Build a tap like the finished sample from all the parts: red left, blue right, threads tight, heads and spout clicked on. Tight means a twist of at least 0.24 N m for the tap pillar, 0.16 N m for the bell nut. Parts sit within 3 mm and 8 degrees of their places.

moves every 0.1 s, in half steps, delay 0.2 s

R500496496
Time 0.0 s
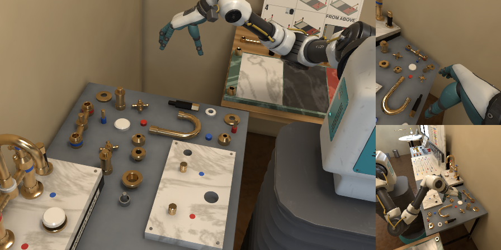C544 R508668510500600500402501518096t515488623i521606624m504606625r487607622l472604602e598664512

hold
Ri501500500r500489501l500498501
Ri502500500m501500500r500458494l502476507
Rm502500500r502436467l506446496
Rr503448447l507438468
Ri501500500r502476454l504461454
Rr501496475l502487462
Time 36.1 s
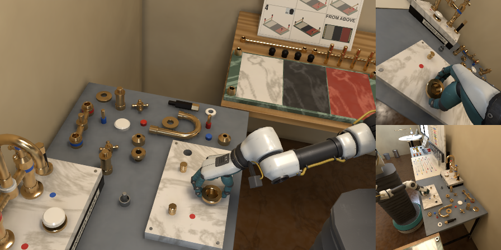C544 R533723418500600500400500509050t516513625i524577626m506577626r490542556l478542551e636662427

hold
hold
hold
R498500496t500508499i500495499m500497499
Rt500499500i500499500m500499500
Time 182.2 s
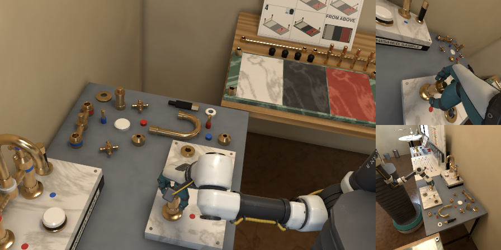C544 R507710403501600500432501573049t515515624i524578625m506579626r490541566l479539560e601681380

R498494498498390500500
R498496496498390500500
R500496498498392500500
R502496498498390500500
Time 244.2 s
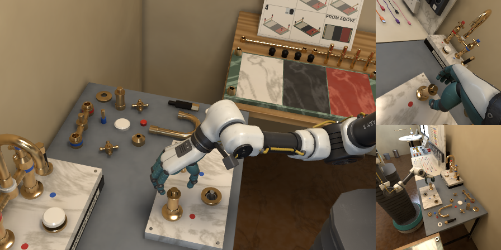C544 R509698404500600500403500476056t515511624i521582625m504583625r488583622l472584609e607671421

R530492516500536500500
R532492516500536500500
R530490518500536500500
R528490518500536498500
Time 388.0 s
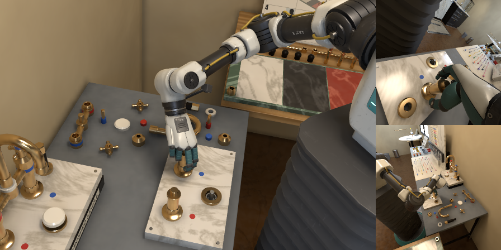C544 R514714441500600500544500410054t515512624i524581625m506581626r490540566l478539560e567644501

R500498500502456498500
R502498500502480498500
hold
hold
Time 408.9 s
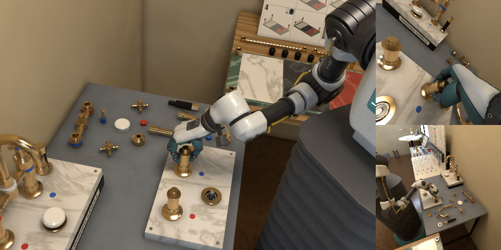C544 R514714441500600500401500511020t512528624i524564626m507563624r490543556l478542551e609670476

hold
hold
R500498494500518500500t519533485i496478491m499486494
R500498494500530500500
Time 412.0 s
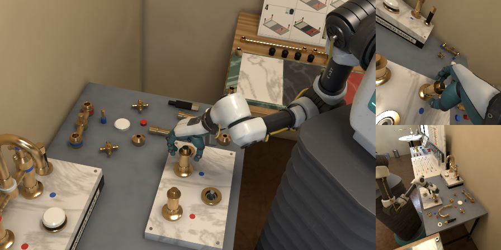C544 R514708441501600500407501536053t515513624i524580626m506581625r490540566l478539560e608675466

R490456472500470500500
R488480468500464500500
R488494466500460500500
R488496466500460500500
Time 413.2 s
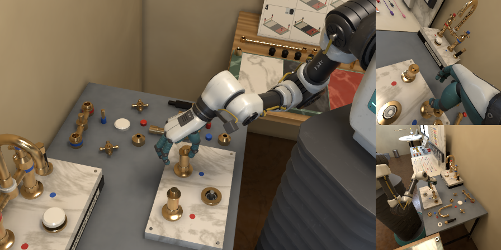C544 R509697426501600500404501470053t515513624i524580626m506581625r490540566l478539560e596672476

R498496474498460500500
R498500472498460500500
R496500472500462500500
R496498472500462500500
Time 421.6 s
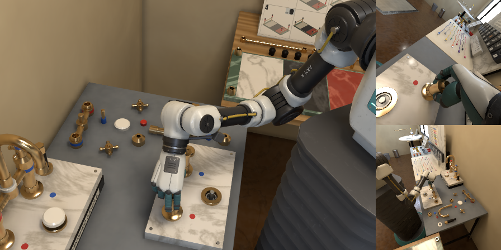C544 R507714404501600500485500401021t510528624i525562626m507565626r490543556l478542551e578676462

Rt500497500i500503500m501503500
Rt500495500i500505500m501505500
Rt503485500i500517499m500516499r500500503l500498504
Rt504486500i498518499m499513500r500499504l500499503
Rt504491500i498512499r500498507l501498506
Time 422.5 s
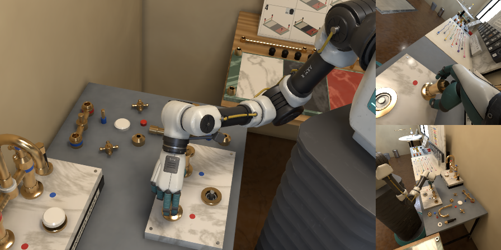C544 R507714404501600500484500401054t514513624i524582625m507581626r490541562l478540556e579676462

hold
Rr500499501l501500501
Rr500499501
hold
R502494498t500505500i500495500m500495500r500500501l500499501
R502484500r500500501
R500464500m500495500
R498438498t501503500m500498499
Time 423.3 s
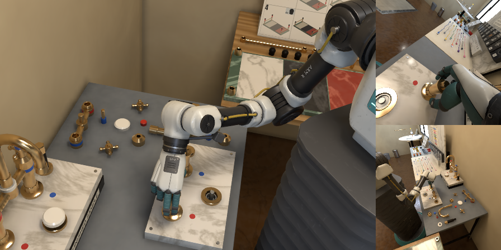C544 R507714404501600500484500401051t515514624i524579625m507580625r490540565l479540559e579676462

R490424504500508500500t501512498i500495499m500495498r500500498l500500498
R478422518500518500500t500502500i500499500m500498500r500500499l501500500
R466440534500530500500t500509499i500495500m500495500r500500498l500500498
R458464544500536500500t499495501i500502501m500502501r500500501l500500501
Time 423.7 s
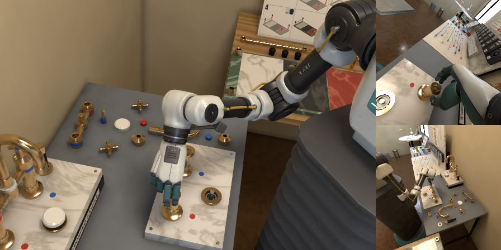C544 R506704405500600500482500402039t515521624i524575625m507574625r490540566l479539559e575674465

R456486548500540500500
R456492546500542500500t500494501
R456492544500542500500i500501500
R456492544502542500500
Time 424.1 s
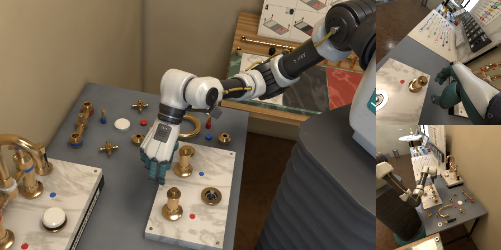C544 R499696413501600500460500408036t515522624i524574625m507573625r490540565l479539559e570666478

R456492544502540502500
R456492546502542502500
R454494550500542500500
R452494550500542500500
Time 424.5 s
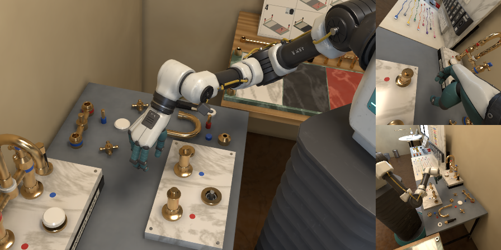C544 R490694422501600500436501423040t515520624i524574625m507574625r490540566l479539559e568661485

R452492550500540500500
R456492548502540502500
R458492550502542502500
R458496548502542500500
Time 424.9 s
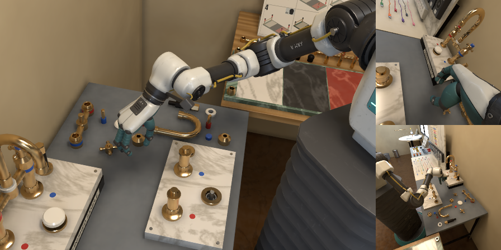C544 R482694431501600500419501442040t515519624i524574625m507574625r490540566l479539559e566656489

R460496548500542500500
R464496546500542500500
R464496546502542502500
R462496542502540502500
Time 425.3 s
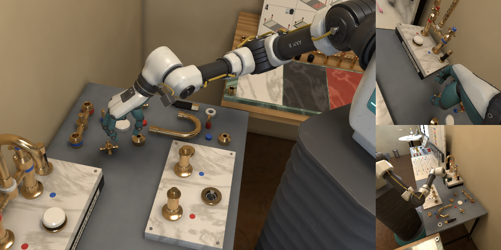C544 R472693442501600500405501470040t515519624i524574625m507574625r490540566l479539559e564655489

R460496542502540500500
R460496544502540500500
R462496546502542500500
R464498546500542500500
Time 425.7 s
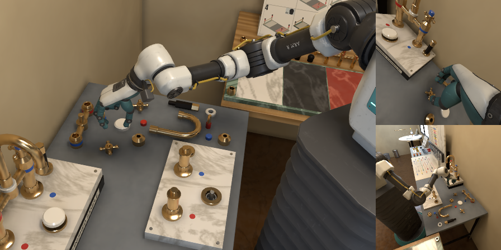C544 R465693450501600499400501495040t515519624i524574625m507574625r490540566l479539559e561657486

R462496546500542502500
R462496546502540502500
R458494548502540500500
R454496552502542500500
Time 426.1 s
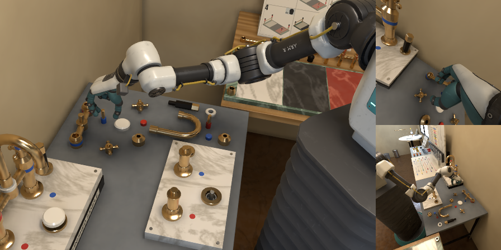C544 R456693461501600499404501527040t515519624i524574625m507574625r490540566l479539559e556658480

R446496556502542500500
R436494562502540500500
R430492564500538502500
R436494560502536502500
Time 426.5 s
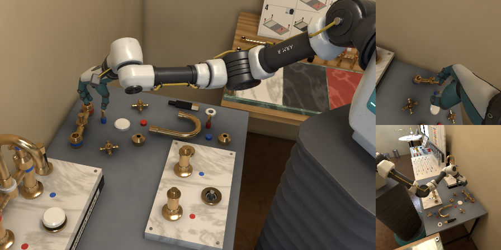C544 R448693470501600499413501550040t515519624i524574625m507574625r490540566l479539559e547657471

R452496546502528502500
R468496530502518502500
R484496516502510502500
R496496506
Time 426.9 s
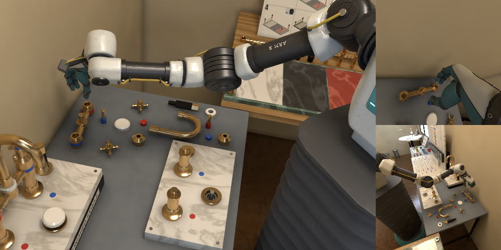C544 R433692483501600499430501572040t515519624i524575625m507574625r490540566l479539559e532648459

hold
hold
hold
R504496498500500500500
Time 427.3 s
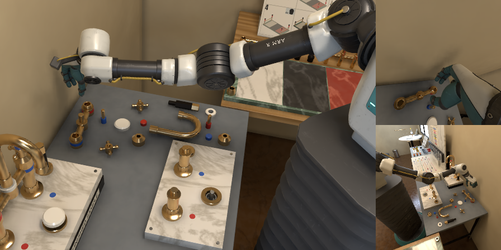C544 R431693485500600500433501575040t515519624i524575625m507574625r490540566l479539559e529645456

hold
R502500500
R502514500e494508496
R502530500e494526496
R504548498e496544498
R504552500e496548498
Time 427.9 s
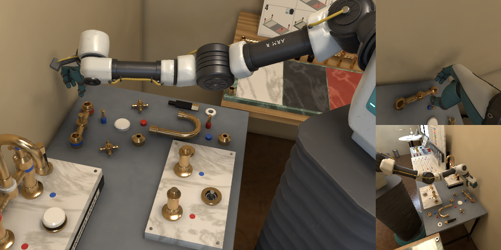C544 R431695485500600500433500575040t515519624i524575625m507574625r490540566l479539559e528645455

R502544500e496544500
R504538500e496544502
R504534498e498544502
R506536498e498544502
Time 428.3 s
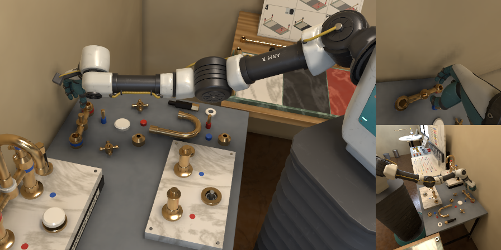C544 R431705485501600500433501575040t515519624i524575625m507574625r490540566l479539559e528654455

R504532500e496542502
R502520500e496542506
Re496526506
hold
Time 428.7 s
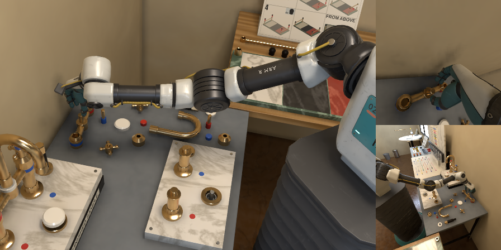C544 R431714485500600500433501575040t515519624i524575625m507574625r490540566l479539559e528664456

hold
R506496498
hold
Rt500503500i500498500m500498500
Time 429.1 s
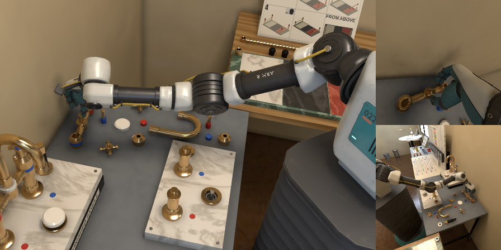C544 R430714486500600500433500575040t515519624i524575625m507574625r490540566l479539559e528668457

R504500500t500505500
R506502500t500502500i500499500m500499500
R510508500t500505499i500497500m500498500
R512516498t500499500i500498500
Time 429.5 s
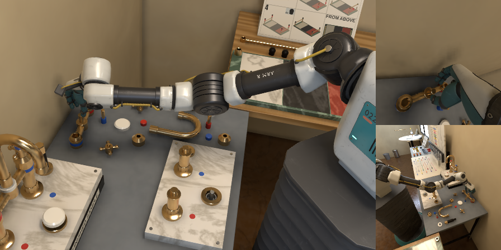C544 R431714486500600500433501575035t515523624i524573625m507573625r490540566l479539559e528668457

R512524500i500499500
R508528500
R506526500
R506524498
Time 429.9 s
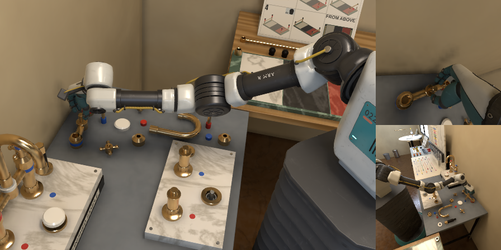C544 R432718486500600500433501575033t515523624i524571625m506571625r490540566l479539559e530669457

R506518500
R504512500
hold
hold
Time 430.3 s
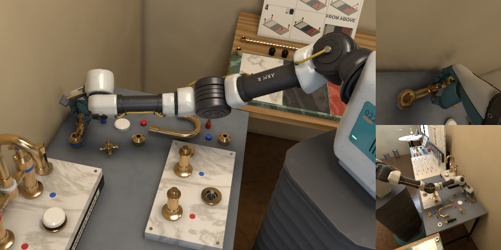C544 R432724486501600500433501575034t515522624i524571625m506571625r490540566l479539559e530670456

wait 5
R506494500
hold
hold
hold
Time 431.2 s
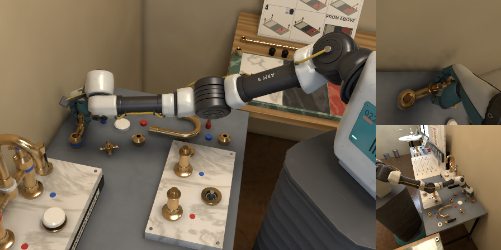C544 R432724486500600500433501575034t515522624i524571625m506571625r490540566l479539559e530670456

R502496498
R502494496
R502494496
hold
hold
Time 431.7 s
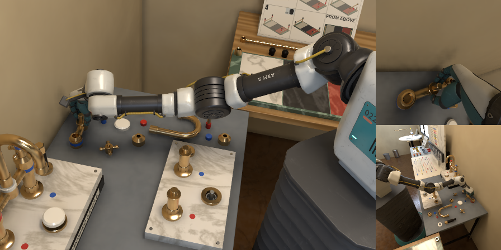C544 R432724486500600500433501575034t515522624i524571625m506571625r490540566l479539559e530670456

Rt500505500i500495500m500495500
hold
Rt500505500i500495500
Rt500505500i500495500m500495500
Rt500504500i500495500m500495500
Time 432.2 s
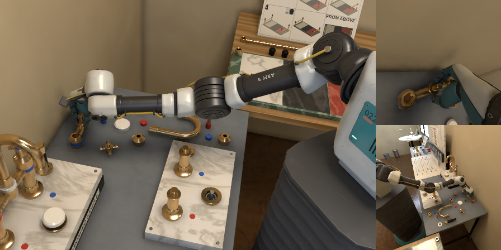C544 R432724485500600500433501575030t515524624i524569625m506569625r490540566l479539559e529670456

Rt500504500i500495500
Rt500504500i500495500m500495500
Rt500504500m500495500
Rt500505500i500500499m500495500
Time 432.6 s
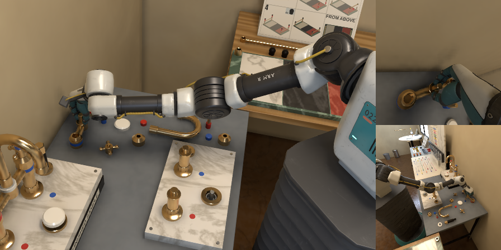C544 R432724485500600500433501575017t515531624i524563626m506562625r490540566l479539559e529670456

Rt500501500i500498500m500499500
Rt501511496i499492497m499495497r500500499l500500499
Rt502520492i498487496m499491495r500500497l501500497
Rt502521492i498487496m499489495
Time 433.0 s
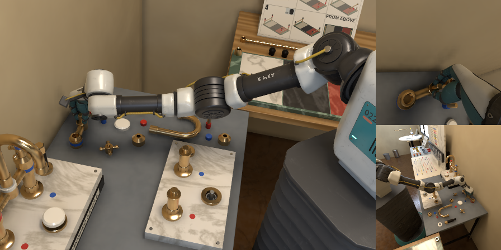C544 R432724485500600500433500575013t515533625i524562626m507560626r490540566l479539559e529670456

Ri497487496m500491496r500500497
Rr500500497l501501497
hold
Rt502520492r500500497
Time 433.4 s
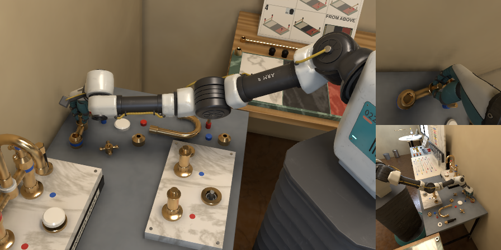C544 R432724486500600500433500575009t515535624i524560626m506557624r490540563l479539557e530670456

Rr500500497l500500498
hold
R502494498
R502492498r500501498l500501498
R502488500t502521491i497486494
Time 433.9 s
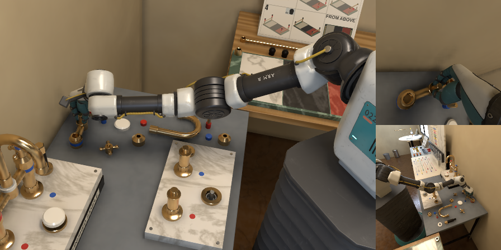C544 R432724486500600500433500575009t515535624i524560626m506557624r490540559l479540553e530670456

R502484500t501520493i497487495m500493497
R504480500t502522491i497485494m500491496r499501499l500501499
R504478500t502525489i497484494m500490495
R504478500t503528487i497482493m499488494r499501499
R504480500r500502499
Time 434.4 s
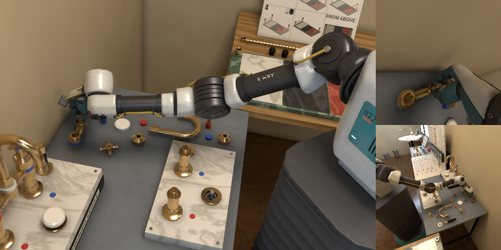C544 R432723485501600500433501575009t515535624i524560626m506557625r490541557l479541551e530670456

R504482498
hold
hold
Ri495480492m501492496
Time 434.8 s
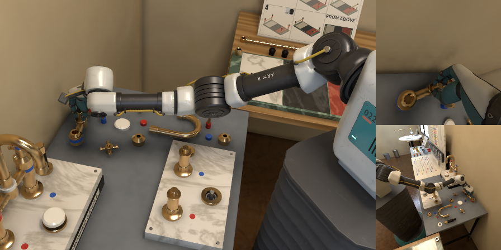C544 R432721485501600500433501575007t515537623i525560626m505556624r490543556l478542551e530670457

hold
hold
hold
Rt502525489i495478491m500493496
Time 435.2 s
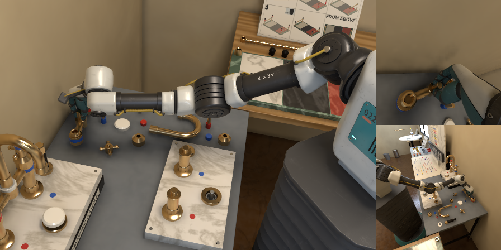C544 R432720485501600500433501575006t516537623i526561626m506554624r490543556l478542551e530670457

hold
hold
hold
Rt504527488i491477490m499490496
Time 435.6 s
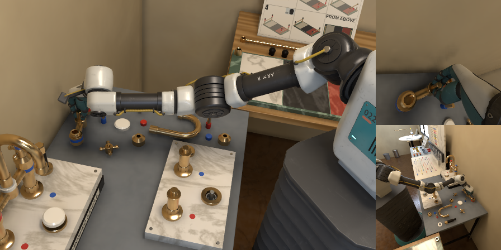C544 R432720485501600500433501575005t516537623i527561626m506554624r490543556l478542551e530670457

hold
Rt506526489
hold
Rt508527488i492476489
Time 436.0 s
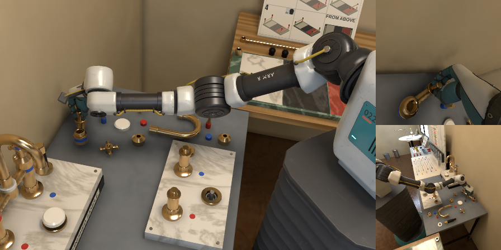C544 R432720485501600500433501575004t513538623i528559626m506554624r490543556l478542551e530670457

hold
R504494500i493476489m500495497
R504496500i496475490m501498499
R504500500t501527487i499475490m501503501
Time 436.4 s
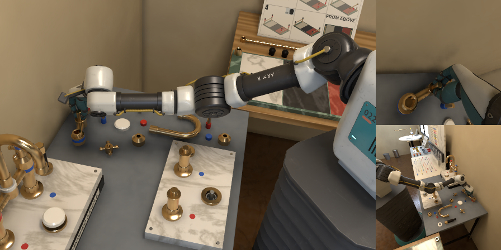C544 R432720485501600500433501575003t515539623i524563627m505550623r490543556l478542551e530670457

R504502498t498526487i501472488m501506503
R506504498i497469486m500504502
R504502498t500525488i498470488m500501501
R504500498i499472489
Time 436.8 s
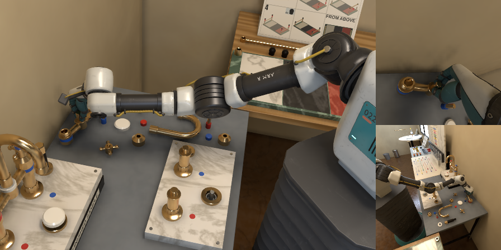C544 R432722485501600500433501575003t518539623i522565627m506549622r490543556l478542551e530670456

Rt500525488i498471488
Ri497469486
hold
hold
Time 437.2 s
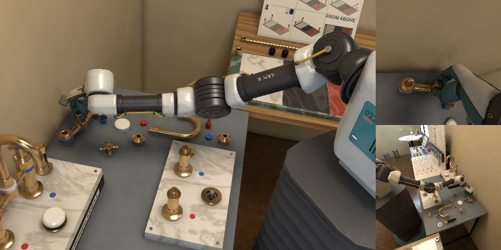C544 R432723485500600500434500575003t517539623i524565627m506549622r490543556l478542551e529670456

hold
R504498500t501519492i495478492
Rt500507498i498492498
Rt501499500i500501500m500501500
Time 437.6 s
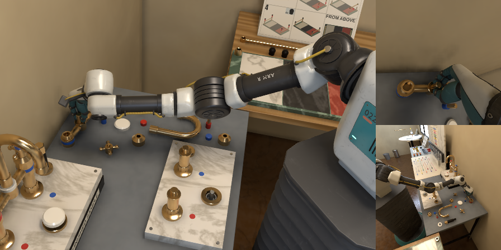C544 R432723485500600500434500575002t515539623i525563627m506549623r490543556l478542551e529670455

Rt501497500i500503500m500504500
Rt501496499i500505499m500506500
Rt500484500i500513498m500523502r500498504l500499504
R504496498t500483500i499509498m500525502l500499503
